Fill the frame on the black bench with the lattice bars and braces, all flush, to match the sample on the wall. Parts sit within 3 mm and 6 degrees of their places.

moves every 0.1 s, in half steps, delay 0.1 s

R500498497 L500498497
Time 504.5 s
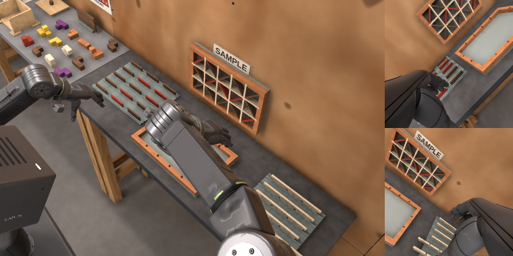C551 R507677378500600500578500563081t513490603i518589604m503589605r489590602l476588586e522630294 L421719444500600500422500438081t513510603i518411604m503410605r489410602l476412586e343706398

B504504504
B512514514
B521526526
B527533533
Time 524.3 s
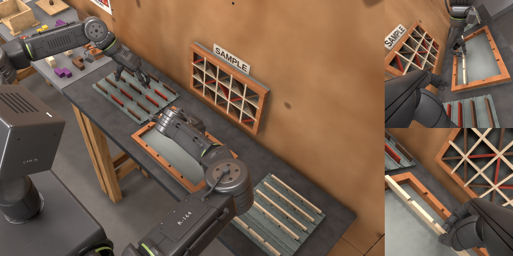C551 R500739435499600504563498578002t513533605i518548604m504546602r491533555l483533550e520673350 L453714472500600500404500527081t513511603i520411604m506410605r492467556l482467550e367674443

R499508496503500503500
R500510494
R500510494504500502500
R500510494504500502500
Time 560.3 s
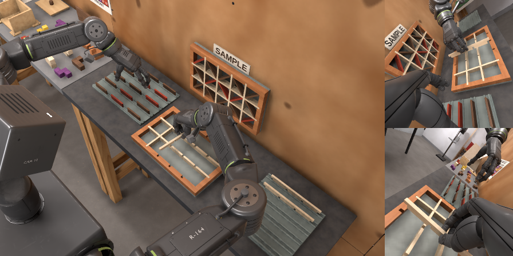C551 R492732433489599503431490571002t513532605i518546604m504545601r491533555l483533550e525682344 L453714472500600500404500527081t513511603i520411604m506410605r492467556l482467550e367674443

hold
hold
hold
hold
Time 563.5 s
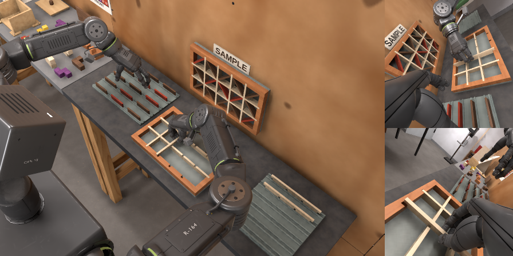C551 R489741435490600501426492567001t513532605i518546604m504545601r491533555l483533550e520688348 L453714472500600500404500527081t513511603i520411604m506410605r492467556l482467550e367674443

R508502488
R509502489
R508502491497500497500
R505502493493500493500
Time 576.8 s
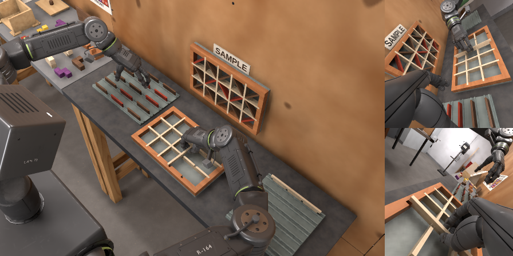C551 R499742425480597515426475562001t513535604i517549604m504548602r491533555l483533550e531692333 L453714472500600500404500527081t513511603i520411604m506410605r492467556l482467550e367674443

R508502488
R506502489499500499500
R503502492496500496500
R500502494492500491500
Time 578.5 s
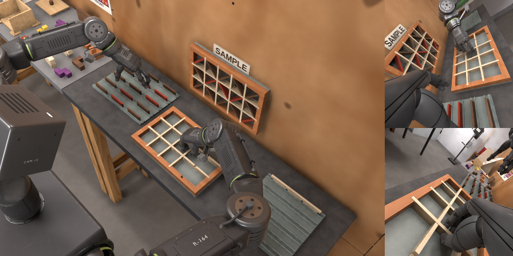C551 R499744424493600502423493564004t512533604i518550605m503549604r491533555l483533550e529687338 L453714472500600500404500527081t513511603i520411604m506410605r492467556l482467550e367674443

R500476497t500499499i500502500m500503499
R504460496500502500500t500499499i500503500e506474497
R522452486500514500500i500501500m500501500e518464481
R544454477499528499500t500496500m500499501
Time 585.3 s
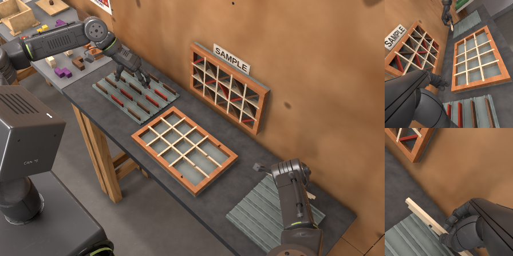C551 R567731390500600502555499584002t513533604i518548604m503547602r491533555l483533550e542663299 L453714472500600500404500527081t513511603i520411604m506410605r492467556l482467550e367674443

R431498527505452503500
R430500530504452502500
R430498530504450502500
R432498529504452502500
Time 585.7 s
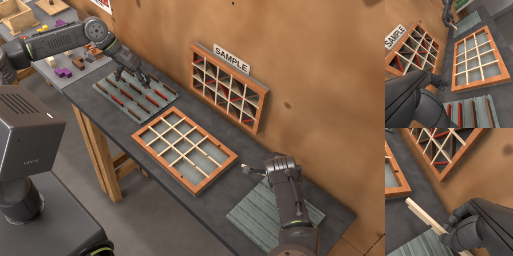C551 R555730395498600504530497595002t513533604i518548604m503547602r491533555l483533550e542664300 L453714472500600500404500527081t513511603i520411604m506410605r492467556l482467550e367674443

R432498529505452503500e500518524
R432496529505452503500e500522527
R432496529505452503500e500526533
R430496530505452503500e498526534
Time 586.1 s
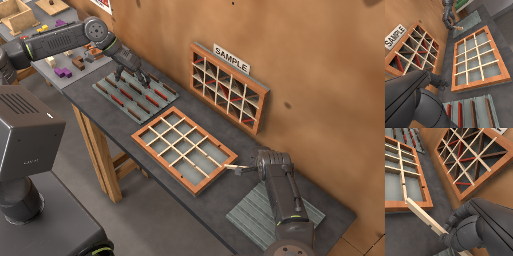C551 R543730401495600505500495600002t513533604i518548604m503547602r491533555l483533550e542667304 L453714472500600500404500527081t513511603i520411604m506410605r492467556l482467550e367674443

R430498530505452503500e497528535
R432500529504452502500e496536541
R430498530504450502500e495536542
R430500530504450502500e491534543
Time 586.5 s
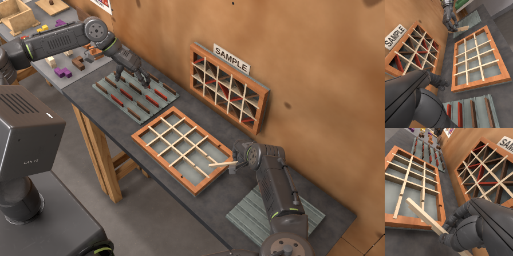C551 R533730406493600506476493597002t513533604i518548604m503547602r491533555l483533550e541670308 L453714472500600500404500527081t513511603i520411604m506410605r492467556l482467550e367674443

R430500530505452503500e489534550
R428502530505452503500e486532556
R428504530505452503500e483532559
R432510529504454502500
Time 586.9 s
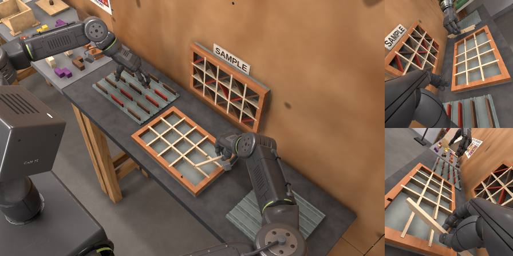C551 R520730411490599506448490585002t513533604i518548604m503547602r491533555l483533550e539677318 L453714472500600500404500527081t513511603i520411604m506410605r492467556l482467550e367674443

R438518526504458502500
R451526520504466502500
R465530512504474502500
R481524506
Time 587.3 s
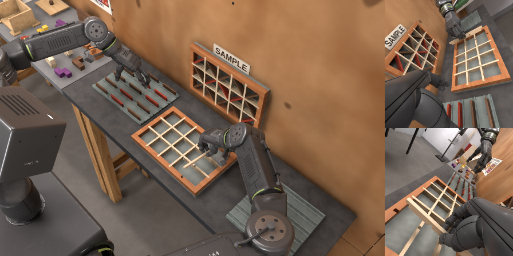C551 R511733415488599505431488572002t513533604i518548604m503547602r491533555l483533550e537681325 L453714472500600500404500527081t513511603i520411604m506410605r492467556l482467550e367675443

hold
hold
hold
hold
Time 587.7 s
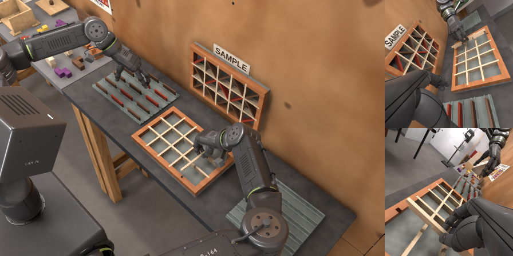C551 R509736417487599505427487567002t513533604i518548604m503547602r491533555l483533550e535684327 L453714472500600500404500527081t513511603i520411604m506410605r492467556l482467550e367675443

R497502494503498495500
R496504493505496490500
R496506493505496490500
R496508493505498493500
R499512496
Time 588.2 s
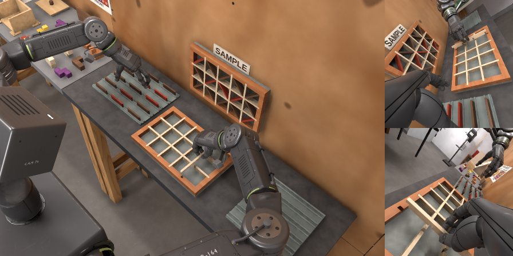C551 R508737416491599507426488566002t513533604i518548604m503547602r491533555l483533550e536683327 L453714472500600500404500527081t513511603i520411604m506410605r492467556l482467550e367675443

R499512496
R497510494
R496506493
R495504491499498501500
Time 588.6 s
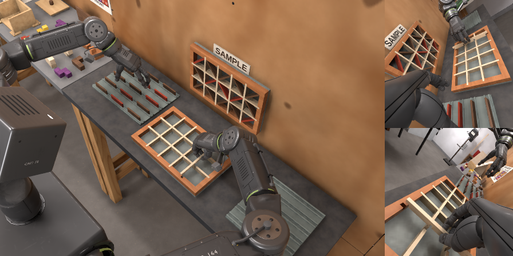C551 R508738416492599508425489565001t513533604i518548604m503547602r491533555l483533550e536684326 L453714472500600500404500527081t513511603i520411604m506410605r492467556l482467550e367675443

R496504493
R497504494496498504500
R497504497494500505500
R499502499494500505500
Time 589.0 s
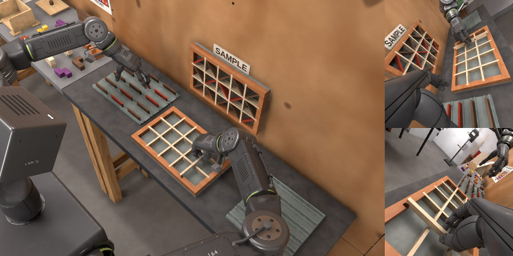C551 R508740415491599507425489565001t513533604i518548604m503547601r491533555l483533550e535685326 L453714472500600500404500527081t513511603i520411604m506410605r492467556l482467550e367675443

R500502500
R503500500
R504502502
R503504500
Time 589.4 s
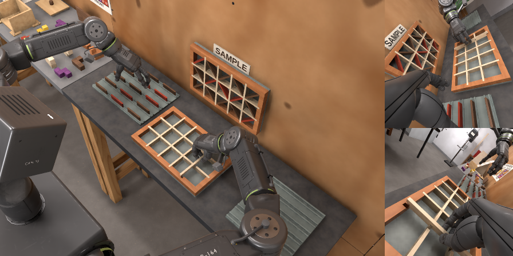C551 R508740416489599504425489565001t513533604i518548604m503547601r491533555l483533550e535686327 L453714472500600500404500527081t513511603i520411604m506410605r492467556l482467550e367675443

R500510497e497500505
R500510494500500500500
R502510493
R505508490
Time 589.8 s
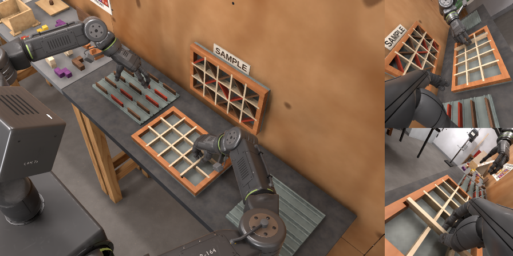C551 R508741416489599504425489565001t514533604i518548604m503547601r491533555l483533550e535686328 L453714472500600500404500527081t513511603i520411604m506410605r492467556l482467550e367674443

R506506489
R508506488
R508504488
R506504489497500497500
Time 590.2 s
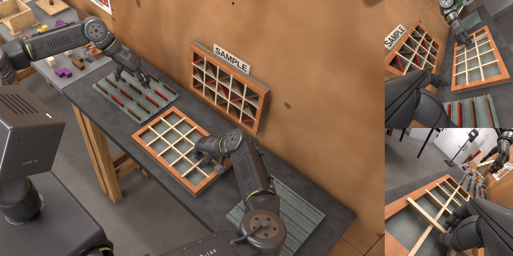C551 R509742415489599504425489565001t513534604i518549604m502547602r491533555l483533550e535686327 L453714472500600500404500527081t513511603i520411604m506410605r492467556l482467550e367674443

R505504490493500495500m501496498
R500504494488500489500t501509497m501495498
R494506500483500483500t501508497i499494498m501494497
R494508503481500482500t501507498i499493498m500493497
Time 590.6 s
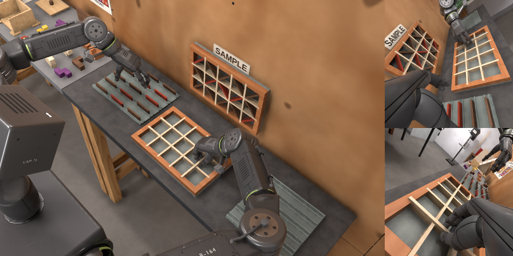C551 R509743414491600502425492565001t513536603i518551605m503550602r491533555l483533550e535685328 L452714472500600500404500527081t513511603i520411604m506410605r492467556l482467550e367674443

R493510504483500483500t501507497
R494508503489500488500t501508497
R497504500493500493500
hold
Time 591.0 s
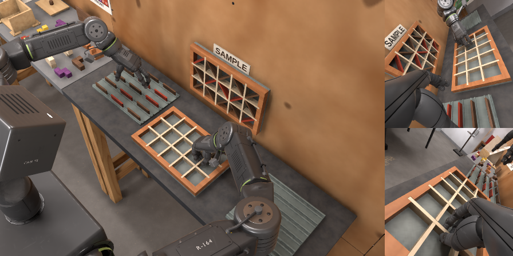C551 R509744415500600492425505566002t513534604i517549605m502547601r491533555l483533550e532682333 L453714472500600500404500527081t513511603i520411604m506410605r492467556l482467550e367674443

hold
hold
Rt500505498i500498499m500498499 L510504505500490500500t500495501i500508501m500506500
Rt499500500i500500501m500500501 L519508512500480500500t500489501i500514501m500511500
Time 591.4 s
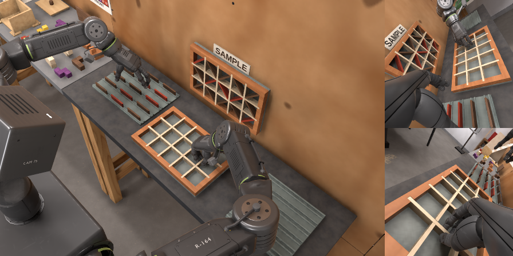C551 R509744415501600491425507565001t513534604i517548605m502547601r491533555l483533550e532681334 L453714472500600500404500526081t513510603i520411604m506411605r492467556l482467550e367674444

R500498497t500499500i500501500m500501500 L531514523500466500500t500489501i500514501m500512500
R499492496t500499500i500502500m500502500 L540516526500458500500t500488500i500511500m500512500
R499474496t500498500m500502500 L544518531500454500500t500488500i500511500m500512500
R500454494i500502500 L545518529501452499500t500488500i500511500m500512500
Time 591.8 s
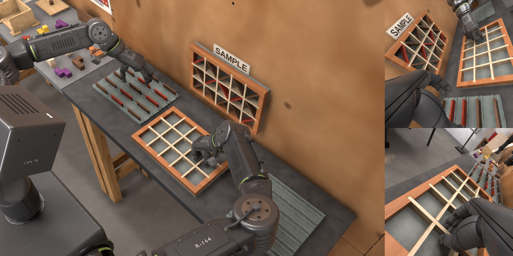C551 R509744415502600491425507565005t513532604i518550605m502549602r491533555l483533550e532681334 L457716476500600499401500512061t513498605i520427606m505424605r492467556l482467550e369675444

R505422493t500497500m500502500e508458491 L545520532501452499500t500488500i500511500m500512500e536496508
R511396488501502501500t500495500i501501500m501503502e511444482 L546522534503452500500t500489500i500512500m500512500e528494504
R520380474501504501500i502501500m502503502e516432467 L546522534503452500500t500490500i500506500m500512500
R531380456503506500500m502502502 L546524534503452500500t500491500i500506500m500505500
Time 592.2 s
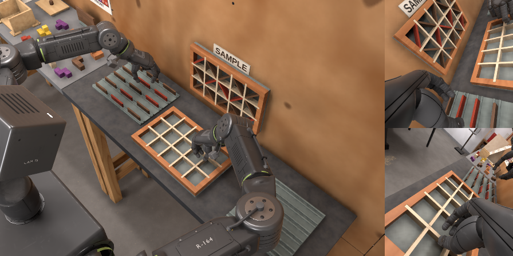C551 R509734414502600491425507566010t513529604i518552605m502551602r491533555l483533550e533676332 L464720481500600499401500485032t513484605i520441606m505439605r492467556l482467550e375674446

R548400433503508500500m502500501 L545526532501452499500t500496500m500504500
R563424414503510500500m502500501 L545530532501450499500t500496500
R576456399504512502500 L542532532501450499500t500497499i500503499m500504499
R582476391504514502500e526494382 L542536532503450500500t500498500i500501500m500501500
